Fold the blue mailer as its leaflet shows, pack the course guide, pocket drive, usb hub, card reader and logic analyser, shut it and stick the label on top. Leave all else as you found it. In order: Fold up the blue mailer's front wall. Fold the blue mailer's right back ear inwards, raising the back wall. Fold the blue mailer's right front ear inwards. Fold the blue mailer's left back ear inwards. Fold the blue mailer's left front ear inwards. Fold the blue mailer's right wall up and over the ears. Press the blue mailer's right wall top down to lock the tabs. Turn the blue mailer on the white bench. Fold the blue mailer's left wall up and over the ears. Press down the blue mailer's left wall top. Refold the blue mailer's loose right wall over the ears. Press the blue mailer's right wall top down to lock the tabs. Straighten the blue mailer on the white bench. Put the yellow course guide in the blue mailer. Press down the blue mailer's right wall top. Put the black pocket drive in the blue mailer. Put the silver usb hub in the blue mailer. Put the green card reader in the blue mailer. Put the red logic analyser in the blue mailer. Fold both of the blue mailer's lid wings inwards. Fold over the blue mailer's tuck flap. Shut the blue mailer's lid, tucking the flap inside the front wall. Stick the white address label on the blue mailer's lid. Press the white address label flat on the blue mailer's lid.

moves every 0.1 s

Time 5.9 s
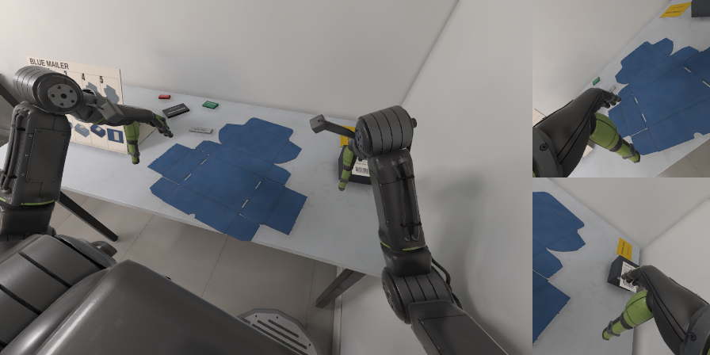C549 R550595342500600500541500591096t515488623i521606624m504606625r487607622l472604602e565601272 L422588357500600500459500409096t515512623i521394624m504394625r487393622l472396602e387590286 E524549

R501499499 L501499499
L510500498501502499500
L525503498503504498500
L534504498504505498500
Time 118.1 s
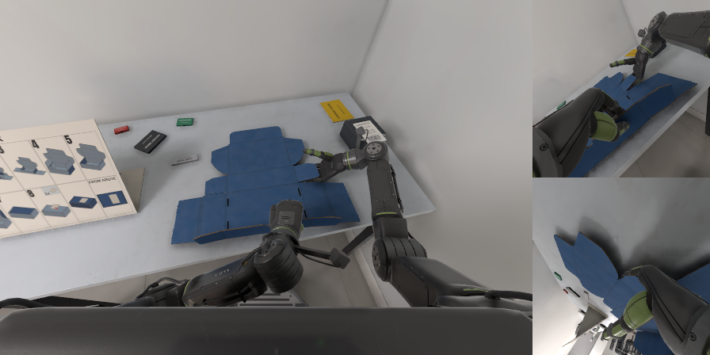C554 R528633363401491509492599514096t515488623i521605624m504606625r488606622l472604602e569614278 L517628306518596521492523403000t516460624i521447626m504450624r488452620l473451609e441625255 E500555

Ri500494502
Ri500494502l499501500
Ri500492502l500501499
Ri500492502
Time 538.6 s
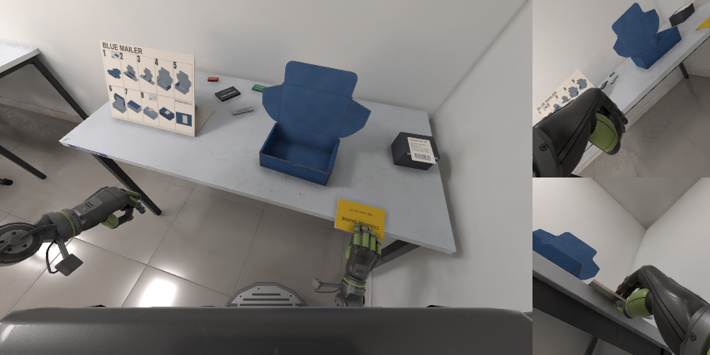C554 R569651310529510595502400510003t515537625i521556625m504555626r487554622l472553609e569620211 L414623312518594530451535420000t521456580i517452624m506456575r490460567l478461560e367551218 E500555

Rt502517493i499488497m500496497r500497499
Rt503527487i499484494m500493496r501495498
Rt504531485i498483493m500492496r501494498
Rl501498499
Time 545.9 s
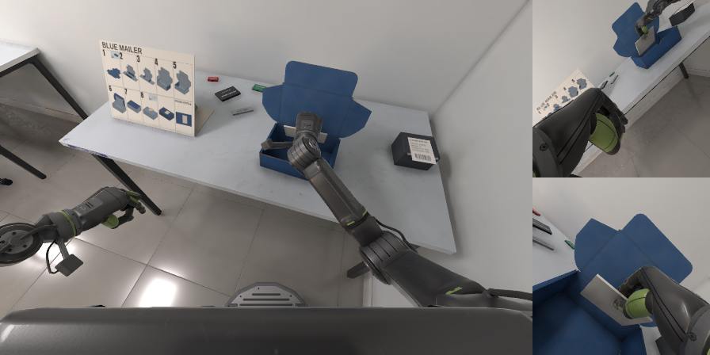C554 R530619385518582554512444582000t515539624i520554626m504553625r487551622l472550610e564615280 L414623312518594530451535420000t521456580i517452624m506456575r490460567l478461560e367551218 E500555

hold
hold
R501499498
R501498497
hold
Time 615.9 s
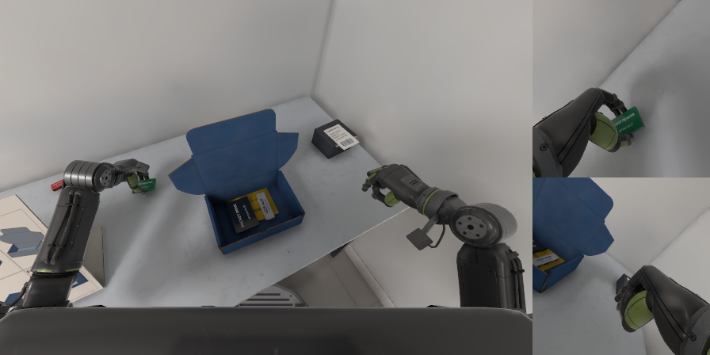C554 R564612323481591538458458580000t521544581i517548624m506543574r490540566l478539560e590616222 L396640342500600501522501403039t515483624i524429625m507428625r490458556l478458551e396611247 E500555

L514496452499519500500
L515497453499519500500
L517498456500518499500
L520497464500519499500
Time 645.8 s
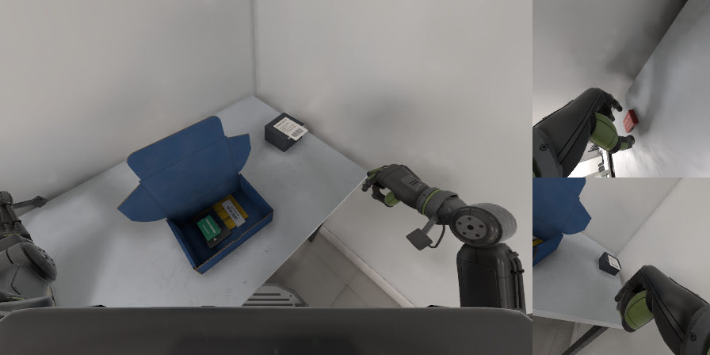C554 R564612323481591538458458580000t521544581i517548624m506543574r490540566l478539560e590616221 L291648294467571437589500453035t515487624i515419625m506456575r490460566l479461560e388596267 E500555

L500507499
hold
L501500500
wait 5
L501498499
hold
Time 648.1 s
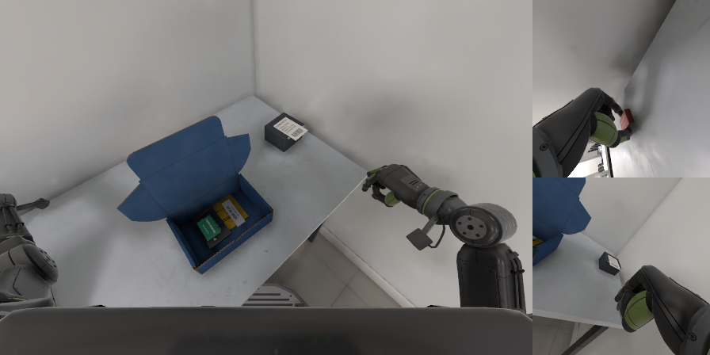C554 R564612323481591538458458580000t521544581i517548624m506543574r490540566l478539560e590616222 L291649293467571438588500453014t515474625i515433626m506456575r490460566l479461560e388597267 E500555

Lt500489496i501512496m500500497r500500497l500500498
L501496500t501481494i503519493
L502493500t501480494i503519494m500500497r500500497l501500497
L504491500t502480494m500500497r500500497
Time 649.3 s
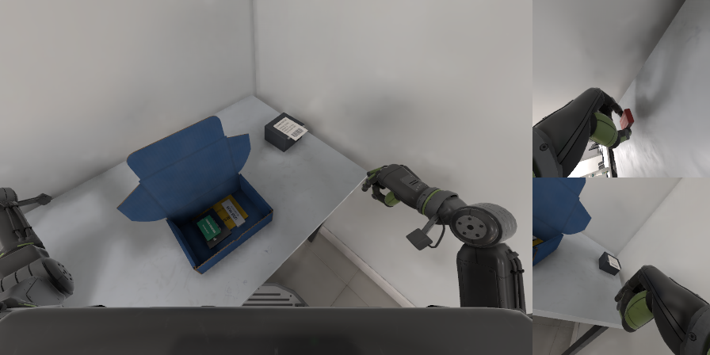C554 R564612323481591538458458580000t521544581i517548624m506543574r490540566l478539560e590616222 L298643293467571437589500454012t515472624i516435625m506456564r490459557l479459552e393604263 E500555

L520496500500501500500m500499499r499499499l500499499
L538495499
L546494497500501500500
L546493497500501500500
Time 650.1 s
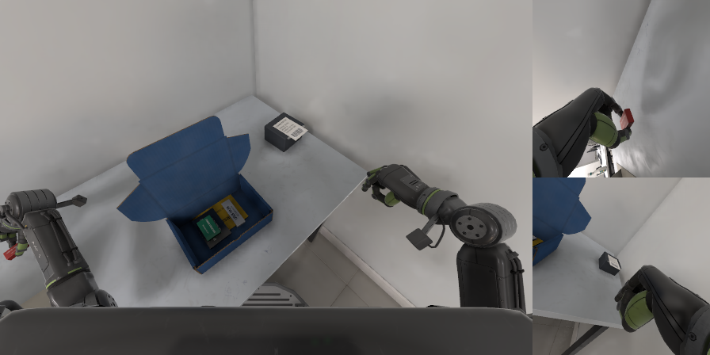C554 R564612323481591538458458581000t521544581i517548624m506543574r490540566l478539560e590616222 L329640292464573442585500448012t515472624i516435625m506455563r490458556l478458551e413621249 E500555

L543492483506513494500
L544491484506514494500
L544492485506514495500e520504456
L544494485505514496500e507496444
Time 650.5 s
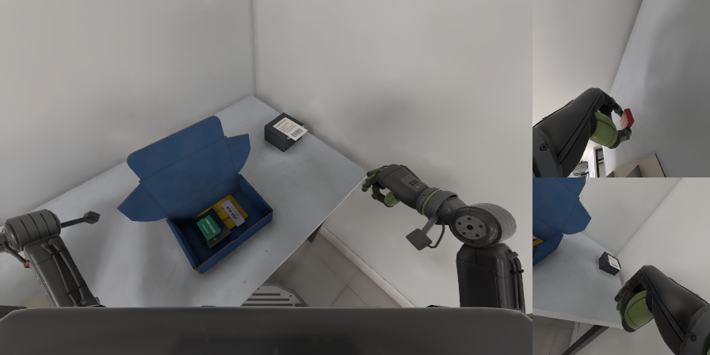C554 R564612323481591538458458580000t521544581i517548624m506543574r490540566l478539560e590616222 L348637286459581457573500432012t515472624i516435625m506455563r490458556l478458551e423624232 E500555

L544497487503514497500e501490442
L544498489501513498500e499485447
L545498490500513499500e497481451
L542497491499512499500e497481458
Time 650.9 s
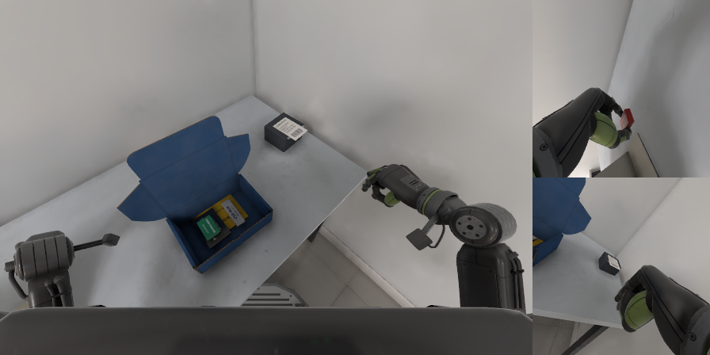C554 R564612323481591538458458580000t521544581i517548624m506543574r490540566l478539560e590616222 L366636281454583468558501419012t515472624i516435625m506455563r490458556l478458551e423619209 E500555

L527498495500508499500t503480494i502518494r500499499
L509499499500503499500
hold
L499500501
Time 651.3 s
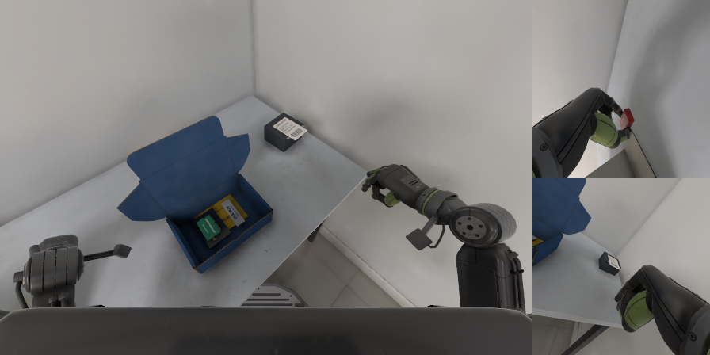C554 R564612323481591538458458580000t521544581i517548624m506543574r490540566l478539560e589616222 L373635280452583471552500415012t516472624i515435625m506455563r490457556l478458551e423616202 E500555

hold
hold
L500500501
L499501501
hold
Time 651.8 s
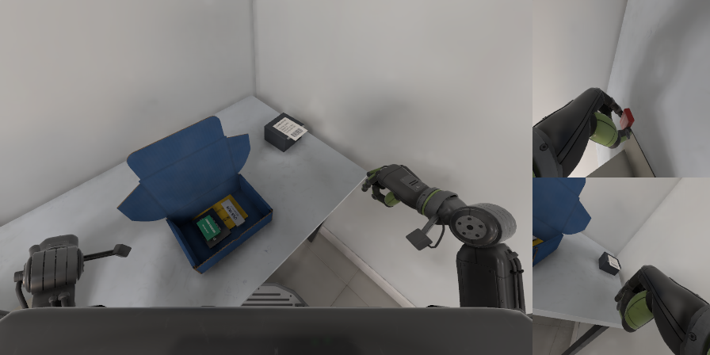C554 R564612323481591538458458580000t521544581i517548624m506543574r490540566l478539560e589616222 L373636280452583471552500415012t516472624i515435625m506455563r490457556l478458551e423616203 E500555

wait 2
L500499501
L500499502 B500500501
L500500504500501500500 B499499502
L500500505 B499498504
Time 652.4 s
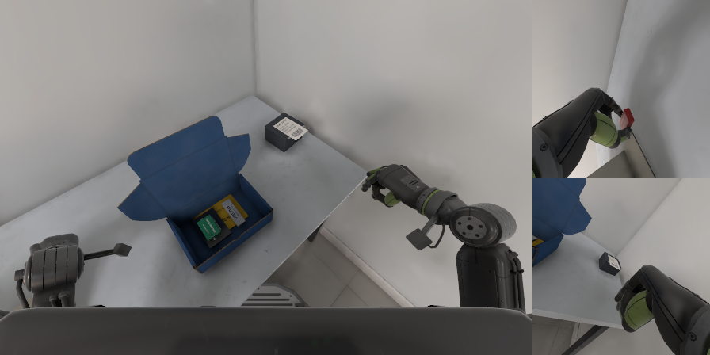C554 R564612323481591538458458580000t521544581i517548624m506543574r490540566l478539560e590616222 L373636281452583471552500414012t516472624i515435625m506455563r490457556l478458551e423616203 E500555

L501499506500501500500 B499498505
L501499507500502500500 B499498507
L500500509 B499497508
L500500510500502500500 B498496509
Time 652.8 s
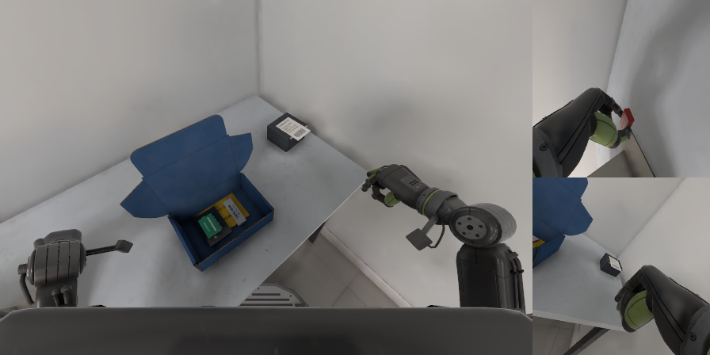C554 R564612323481591538458458580000t521544581i517548624m506543574r490540566l478539560e589616222 L373636284452583472550500413012t516472624i515435625m506455563r490457556l478458551e422617205 E500555

L501499512500502500500 B498496510
L501499512500502500500 B498496512
L500499513500502500500 B498496513
L501500515500503500500 B497495514
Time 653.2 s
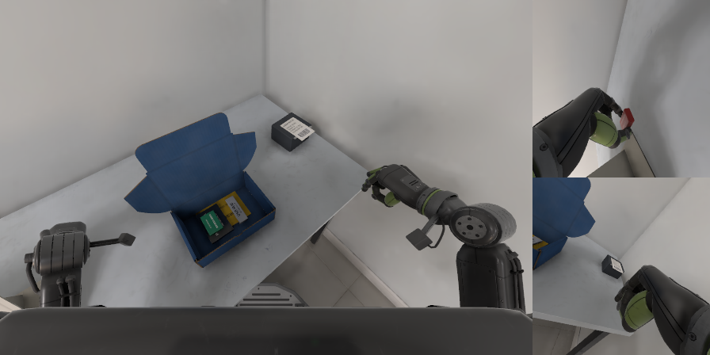C554 R564612323481591538458458580000t521544581i517548624m506543574r490540566l478539560e589616222 L373636289451583474547500412012t516472624i515435625m506455563r490457556l478458551e419618210 E500555

L501500516500503500500t501480494 B497494515
L501499517500503500500 B497494516
L502499517500504500500 B497494517
L502499519500504500500 B497493518
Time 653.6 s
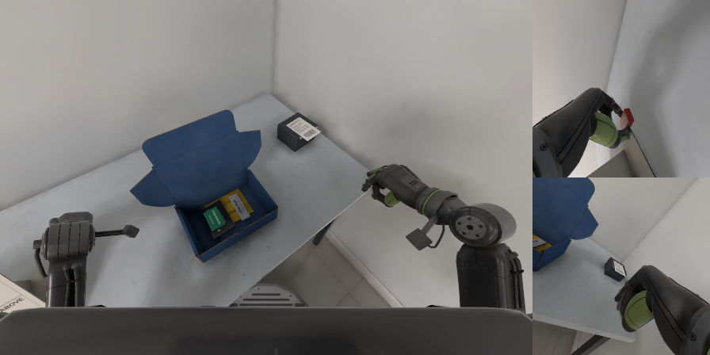C554 R564612323481591538458458580000t521544581i517548624m506543574r490540566l478539560e589616221 L373636296449583476543500409012t516472624i515435625m506455563r490457556l478458551e417619216 E500555

L502499520500504500500 B496493519
L504499521501504500500 B496493519
L504500520501504500500 B496493520
L503499521500504500500 B496492521
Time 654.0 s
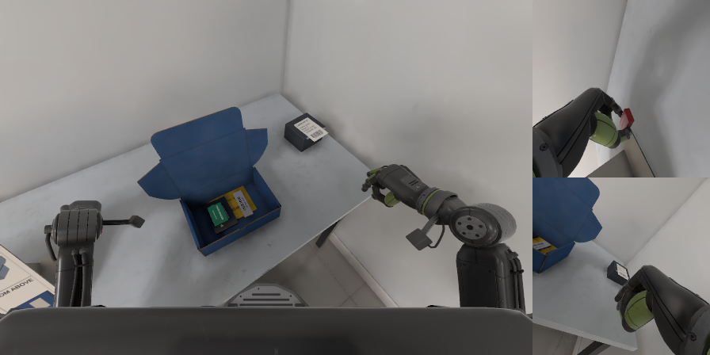C554 R564612323481591538458458580000t521544581i517548624m506543574r490540566l478539560e589616221 L375636305448583479537500407012t516472624i515435625m506455563r490457556l478458551e415620222 E500555

L503499523500504500500 B496492522
L505499523500505500500e492500517 B496491523
L506500523500505500500 B496491524
L506499524500505500500 B496491524
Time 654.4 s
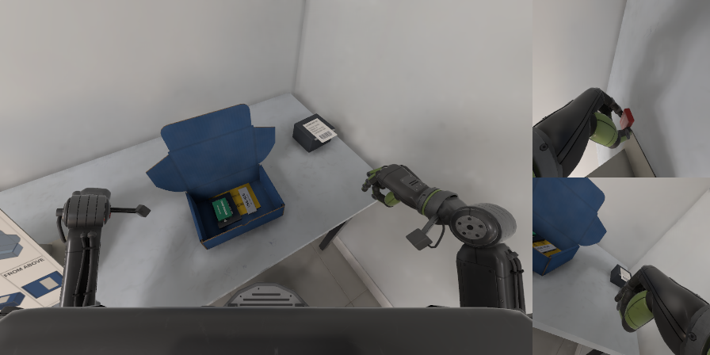C554 R564612323481591538458458580000t521544581i517548624m506543574r490540566l478539560e589616221 L376636315447583482531500405012t516472624i515435625m506455563r490457556l478458551e412620230 E500555

L506499524501505500500 B496491524
L506499524501505500500 B495491524
L507499524500505500500 B495491525
L508499524500505500500 B495491525
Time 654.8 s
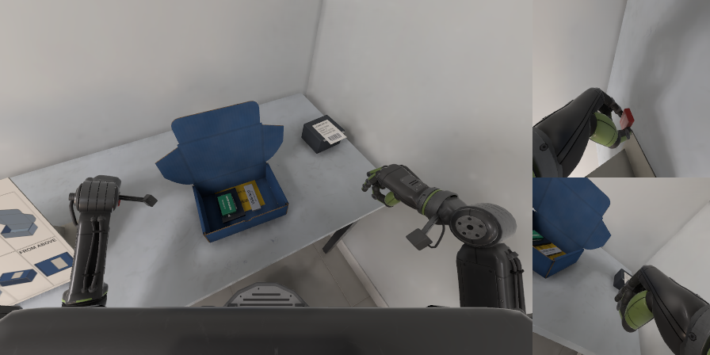C554 R564612323481591538458458580000t521544581i517548624m506543574r490540566l478539560e589616221 L379636326445583487524500403012t516472624i515435625m506455563r490457556l478458551e411621239 E500555

L508499524500505500500 B495491525
L509499524500505500500 B496491525
L509499524501505500500 B496490526
L509500524501505499500 B495490526
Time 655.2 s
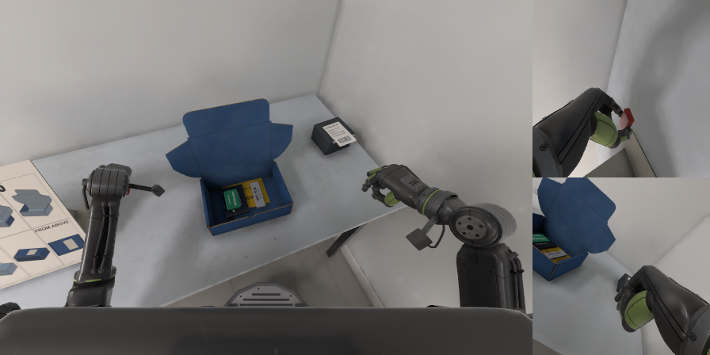C554 R564612323481591538458458581000t521544581i517548624m506543574r490540566l478539560e589616221 L383636336445583491517500401012t516472624i515435625m506455563r490457556l478458551e411620247 E500555

L510499524500505499500 B495491525
L510498522500505500500 B496491524
L510499522500505500500 B496491524
L511500522500505500500t500481494 B495491524
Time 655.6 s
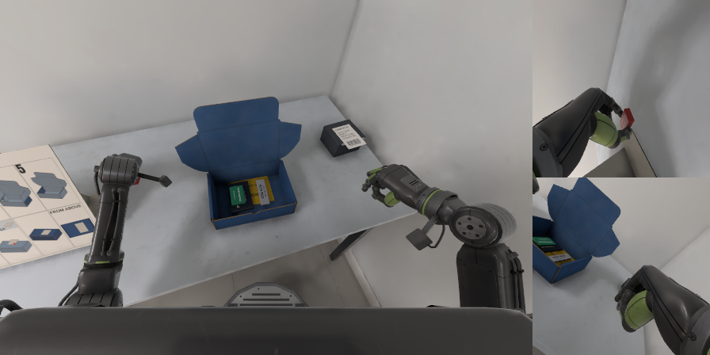C554 R564612323481591538458458580000t521544581i517548624m506543574r490540566l478539560e589616221 L387636347444583494510500400012t516472624i515435625m506455563r490457556l478458551e412619255 E500555

L511499522501505500500 B495491524
L511499520501504500500 B496491524
L511499519500504500500 B496492523
L512500519500505500500 B496492522
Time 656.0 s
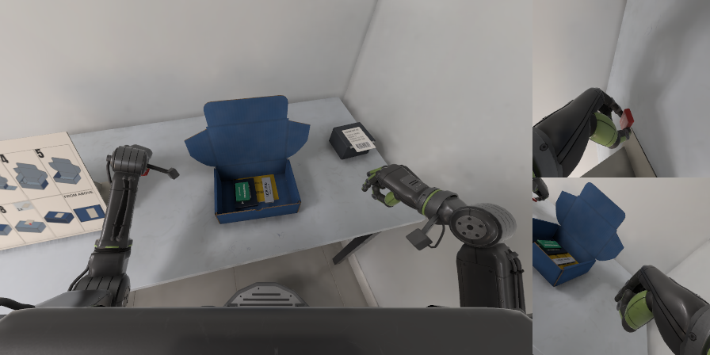C554 R564612323481591538458458581000t521544581i517548624m506543574r490540566l478539560e589616221 L392636356444583498503500400012t515472624i515435625m506455563r490457556l478458551e413618262 E500555

L511499519500505500500 B496492521
L511499518501504499500 B496492521
L510498517501504499500 B496493520
L510499515500504500500 B497493519
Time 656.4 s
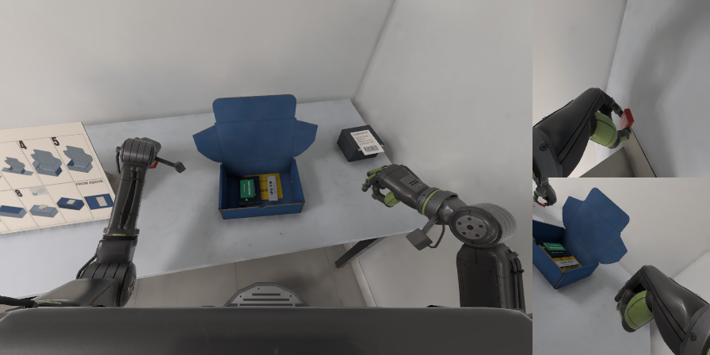C554 R563612323481591538458458581000t521544581i517548624m506543574r490540566l478539560e589616221 L396636364444583502497500400012t515472624i515435625m506455563r490457556l478458551e415617267 E500555

L510499514500503500500 B497493518
L510499514500503500500 B497494517
L510499513501503500500 B497494516
L508498511501503500500 B497494515
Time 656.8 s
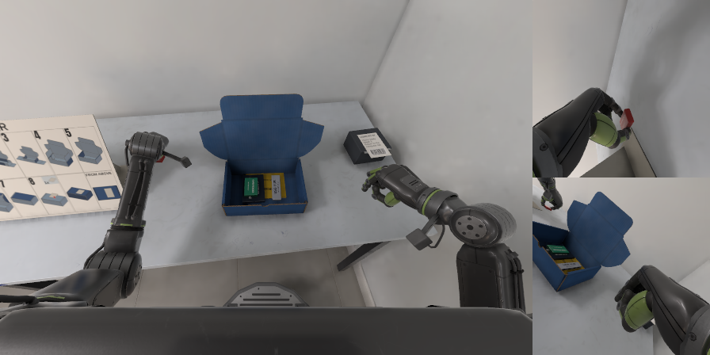C554 R564612323481591538458458581000t521544581i517548624m506543574r490540566l478539560e589616221 L401636370444583504493500400012t515472624i515435625m506455563r490457556l478458551e418615272 E500555

L508499510500503500500 B497495514
L508498510500503500500 B497496513
L507499508500502500500 B498496512
L506499507500502500500t503481495i503519494 B498496511
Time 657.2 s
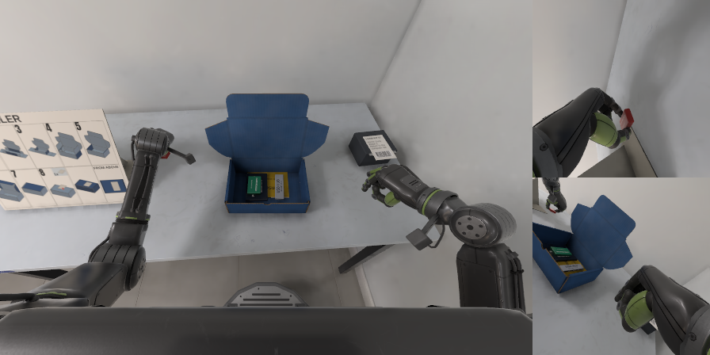C554 R564612323481591538458458580000t521544581i517548624m506543574r490540566l478539560e589616221 L404636374444583506489500401012t515472624i515435625m506455563r490457556l478458551e419614275 E500555

L505499507500502500500 B498496509
L505499505501502500500 B499497508
L504499504 B499498507
L503499503500501500500 B499498505
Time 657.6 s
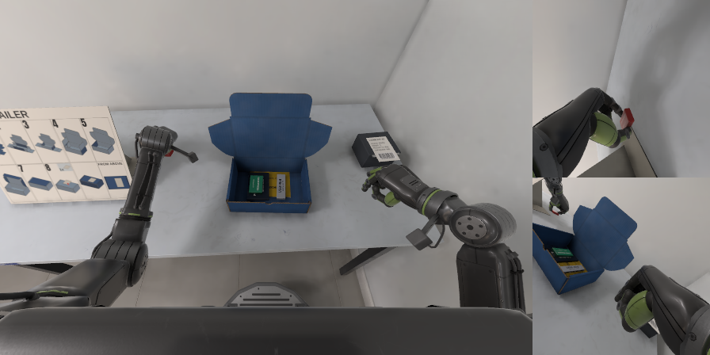C554 R563612323481591538458458581000t521544581i517548624m506543574r490540566l478539560e589616221 L406636377444583508487500401012t516472624i516435625m506455563r490457556l478458551e420614277 E500555

L501499502 B499498504
L501498501
L501499500 B500500502
hold
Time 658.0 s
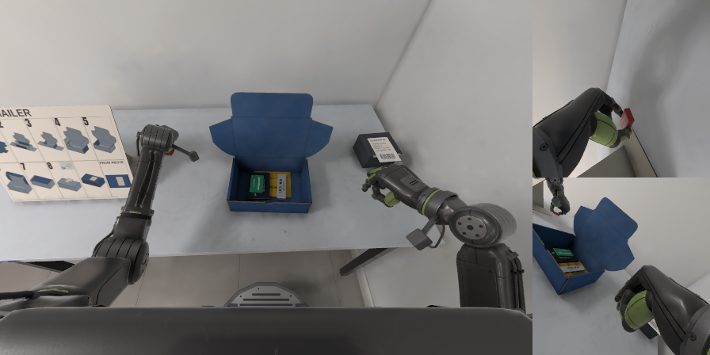C554 R563612323481591538458458581000t521544581i517548624m506543574r490540566l478539560e589616221 L406636378444583508486500401012t516472624i516435625m506455563r490457556l478458551e420613278 E500555

hold
hold
hold
L513497486501508502500
